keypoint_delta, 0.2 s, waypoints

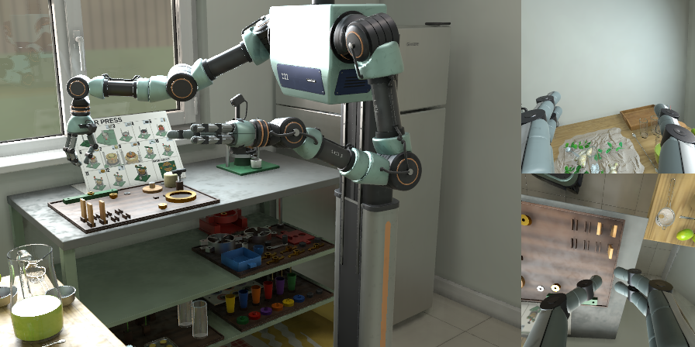R -578 440 1840, -7 100 0, -65 -4 -76, 16, tips 0 -17 145, 12 16 147, -12 16 147. L -156 232 1184, -89 -8 -44, -45 18 88, 126, tips 0 75 145, 12 -74 147, -12 -74 147. Base. Camera 650, 0 26 97, 100 1 0

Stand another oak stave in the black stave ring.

R500500501503501503497500497t500500500i500500500m500500500 L500499501 B500500500
